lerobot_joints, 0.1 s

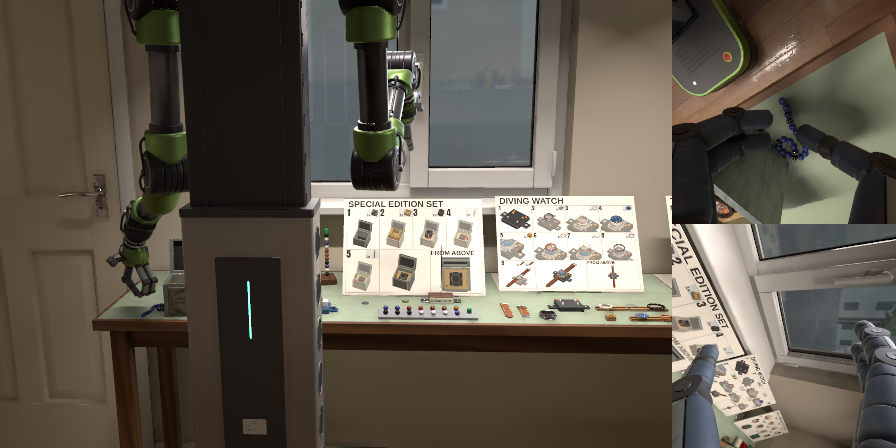R joints 11 1 135 0 -107 0, 563 -315 518, 91 -18 -36, 35 -7 93, 126, tips 0 -75 146, 12 74 147, -12 74 147. L joints 33 -3 73 -17 -41 -149, 379 427 58, -9 -12 -99, 59 80 -15, 20, tips 0 19 129, 12 -18 130, -12 -18 131. Torso joints 828. Base. Camera -1407 -275 656, 97 9 -21, 9 -100 -2
{"right_j1.pos": 11.1, "right_j2.pos": 0.6, "right_j3.pos": 135.2, "right_j4.pos": 0.1, "right_j5.pos": -107.0, "right_j6.pos": 0.3, "right_grip.pos": 100, "right_thumb_x.pos": 0.0, "right_thumb_y.pos": -74.9, "right_thumb_z.pos": 145.6, "right_index_x.pos": 11.5, "right_index_y.pos": 73.7, "right_index_z.pos": 146.7, "right_middle_x.pos": -11.5, "right_middle_y.pos": 73.7, "right_middle_z.pos": 146.7, "left_j1.pos": 32.5, "left_j2.pos": -2.8, "left_j3.pos": 72.5, "left_j4.pos": -16.6, "left_j5.pos": -41.0, "left_j6.pos": -149.2, "left_grip.pos": 16, "left_thumb_x.pos": 0.0, "left_thumb_y.pos": 19.0, "left_thumb_z.pos": 129.2, "left_index_x.pos": 11.5, "left_index_y.pos": -17.7, "left_index_z.pos": 130.5, "left_middle_x.pos": -11.5, "left_middle_y.pos": -17.8, "left_middle_z.pos": 130.7, "t1.pos": 828.4, "forward.pos": 0.0, "left.pos": 0.0, "turn_left.pos": 0.0}

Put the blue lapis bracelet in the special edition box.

{"right_j1.pos": 11.2, "right_j2.pos": 0.6, "right_j3.pos": 135.3, "right_j4.pos": 0.1, "right_j5.pos": -106.9, "right_j6.pos": 0.3, "right_grip.pos": 100, "right_thumb_x.pos": 0.0, "right_thumb_y.pos": -74.8, "right_thumb_z.pos": 145.6, "right_index_x.pos": 11.5, "right_index_y.pos": 73.6, "right_index_z.pos": 146.8, "right_middle_x.pos": -11.5, "right_middle_y.pos": 73.6, "right_middle_z.pos": 146.7, "left_j1.pos": 32.5, "left_j2.pos": -2.3, "left_j3.pos": 67.6, "left_j4.pos": -17.2, "left_j5.pos": -35.4, "left_j6.pos": -148.8, "left_grip.pos": 16, "left_thumb_x.pos": 0.0, "left_thumb_y.pos": 18.7, "left_thumb_z.pos": 129.0, "left_index_x.pos": 11.5, "left_index_y.pos": -17.8, "left_index_z.pos": 130.4, "left_middle_x.pos": -11.5, "left_middle_y.pos": -17.3, "left_middle_z.pos": 130.3, "t1.pos": 828.4, "forward.pos": 0.1, "left.pos": 0.0, "turn_left.pos": 0.0}
